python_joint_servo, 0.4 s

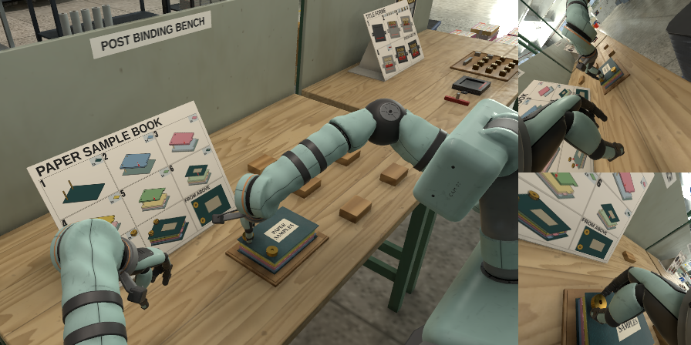R joints 133 24 -105 80 122 -105 157, 594 16 62, -1 1 -100, 72 -70 -1, 10, tips 12 23 104, 13 55 105, 5 37 54. L joints 78 81 -38 91 147 -96 -15, 564 286 129, 0 0 -100, -26 97 0, 29, tips 12 -11 105, 13 -67 105, 5 -37 62. Torso joints 104. Base. Camera 98 558 711, 54 -63 -55, -75 -66 1
right.servo_j([2.325, 0.426, -1.829, 1.398, 2.137, -1.839, 2.746])
right.gripper.move(0.010)
right.move_thumb(0.012, 0.023, 0.104)
right.move_index(0.013, 0.055, 0.105)
right.move_middle(0.005, 0.037, 0.054)
left.servo_j([1.369, 1.418, -0.661, 1.584, 2.572, -1.679, -0.268])
left.gripper.move(0.029)
left.move_thumb(0.012, -0.011, 0.105)
left.move_index(0.013, -0.067, 0.105)
left.move_middle(0.005, -0.037, 0.062)
torso.move(0.104)
base.move(0.000, 0.000, 0.000)

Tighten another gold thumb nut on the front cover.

right.servo_j([2.364, 0.314, -1.919, 1.218, 2.382, -1.955, 2.938])
right.gripper.move(0.000)
right.move_thumb(0.014, 0.034, 0.101)
right.move_index(0.014, 0.045, 0.102)
right.move_middle(0.005, 0.038, 0.053)
left.servo_j([1.370, 1.418, -0.661, 1.586, 2.571, -1.679, -0.267])
left.move_middle(0.005, -0.037, 0.061)
